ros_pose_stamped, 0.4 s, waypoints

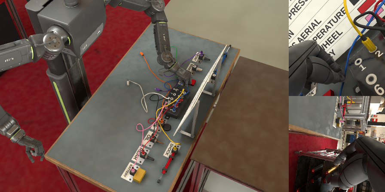R 158 -554 150, 44 -55 -71, 78 62 0, 12, tips 13 22 105, 13 57 105, 6 36 62, -8 34 56, -18 33 50. L 554 199 46, 33 -3 -94, -94 7 -33, 0, tips 10 -32 106, 16 -37 104, 5 -37 58, -8 -35 51, -17 -34 46. Base. Camera 900 -896 1381, -31 55 -78, 89 46 -3
right_pose: {position: {x: 0.1581, y: -0.5544, z: 0.1499}, orientation: {x: 0.401, y: 0.833, z: -0.166, w: 0.343}}
right_gripper: {position: 0.0122}
right_thumb: {thumb_x: 0.0130, thumb_y: 0.0219, thumb_z: 0.1045}
right_index: {index_x: 0.0125, index_y: 0.0570, index_z: 0.1050}
right_middle: {middle_x: 0.0055, middle_y: 0.0364, middle_z: 0.0624}
right_ring: {ring_x: -0.0083, ring_y: 0.0342, ring_z: 0.0558}
right_little: {little_x: -0.0181, little_y: 0.0330, little_z: 0.0500}
left_pose: {position: {x: 0.5541, y: 0.1989, z: 0.0459}, orientation: {x: -0.669, y: 0.724, z: -0.124, w: 0.115}}
left_gripper: {position: 0.0000}
left_thumb: {thumb_x: 0.0097, thumb_y: -0.0319, thumb_z: 0.1058}
left_index: {index_x: 0.0157, index_y: -0.0372, index_z: 0.1037}
left_middle: {middle_x: 0.0052, middle_y: -0.0366, middle_z: 0.0577}
left_ring: {ring_x: -0.0082, ring_y: -0.0350, ring_z: 0.0507}
left_little: {little_x: -0.0175, little_y: -0.0340, little_z: 0.0463}
base: {forward: 0.0000, left: 0.0000, turn_left: 0.000}

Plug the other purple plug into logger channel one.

right_pose: {position: {x: 0.1558, y: -0.5547, z: 0.1500}, orientation: {x: 0.400, y: 0.833, z: -0.166, w: 0.344}}
right_gripper: {position: 0.0125}
right_index: {index_x: 0.0127, index_y: 0.0569, index_z: 0.1050}
right_middle: {middle_x: 0.0052, middle_y: 0.0366, middle_z: 0.0621}
right_ring: {ring_x: -0.0083, ring_y: 0.0339, ring_z: 0.0552}
right_little: {little_x: -0.0179, little_y: 0.0330, little_z: 0.0498}
left_pose: {position: {x: 0.5375, y: 0.2019, z: 0.0787}, orientation: {x: -0.668, y: 0.724, z: -0.128, w: 0.119}}
left_thumb: {thumb_x: 0.0121, thumb_y: -0.0370, thumb_z: 0.1050}
left_index: {index_x: 0.0138, index_y: -0.0415, index_z: 0.1054}
left_middle: {middle_x: 0.0052, middle_y: -0.0366, middle_z: 0.0609}
left_ring: {ring_x: -0.0082, ring_y: -0.0342, ring_z: 0.0548}
left_little: {little_x: -0.0175, little_y: -0.0330, little_z: 0.0493}
base: {forward: -0.0006, left: -0.0008, turn_left: 0.000}
